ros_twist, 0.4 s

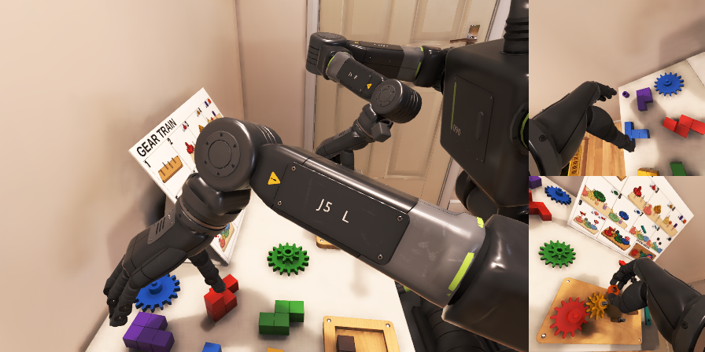R 378 24 857, 2 1 -100, 97 -26 1, 14, tips 15 33 124, 24 62 125, 5 62 124, -10 42 57, -22 42 51. L 618 377 904, 0 0 -100, -97 -25 0, 96, tips 15 12 123, 21 -106 124, 4 -106 125, -13 -107 122, -28 -104 102. Base. Camera 460 637 1235, 10 -86 -50, -99 -9 -4

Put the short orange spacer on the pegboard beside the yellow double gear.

right_twist: {linear: {x: -0.109, y: -0.113, z: -0.027}, angular: {x: -0.01, y: 0.01, z: -0.26}}
right_gripper: {position: 0.000}
right_thumb: {thumb_x: 0.000, thumb_y: 0.000, thumb_z: 0.000}
right_index: {index_x: 0.000, index_y: 0.000, index_z: 0.000}
right_middle: {middle_x: 0.000, middle_y: 0.000, middle_z: 0.000}
right_ring: {ring_x: 0.000, ring_y: 0.000, ring_z: 0.000}
right_little: {little_x: 0.000, little_y: 0.000, little_z: 0.000}
left_twist: {linear: {x: 0.000, y: 0.000, z: 0.000}, angular: {x: 0.00, y: 0.00, z: 0.00}}
left_gripper: {position: 0.096}
left_thumb: {thumb_x: 0.000, thumb_y: 0.000, thumb_z: 0.000}
left_index: {index_x: 0.000, index_y: 0.000, index_z: 0.000}
left_middle: {middle_x: 0.000, middle_y: 0.000, middle_z: 0.000}
left_ring: {ring_x: 0.000, ring_y: 0.000, ring_z: 0.000}
left_little: {little_x: 0.000, little_y: 0.000, little_z: 0.000}
cmd_vel: {linear: {x: 0.000, y: 0.000}, angular: {z: 0.000}}
